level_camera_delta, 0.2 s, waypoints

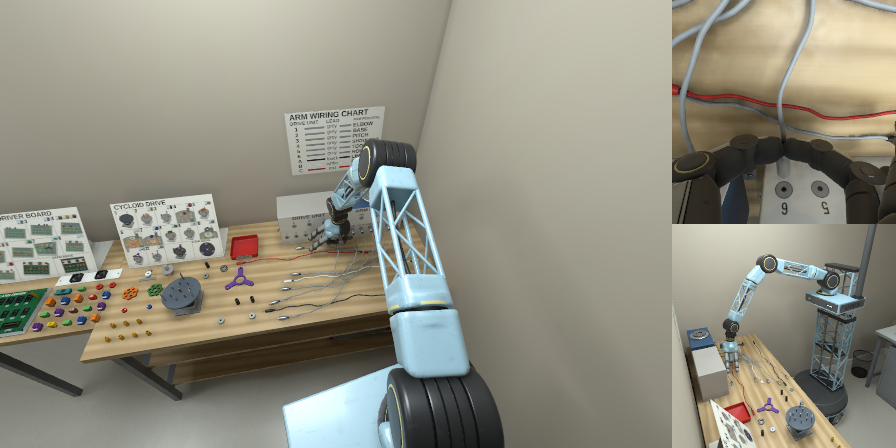R -2 1026 887, -5 99 14, -99 -3 -13, 0, tips 0 -13 158, 30 118 163, 0 9 161, -30 117 163. Base. Camera 1075, 0 71 70, 100 0 0

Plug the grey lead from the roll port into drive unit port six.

R499498507500500500501t500503498i500500500m500495496r500500500 B500500500
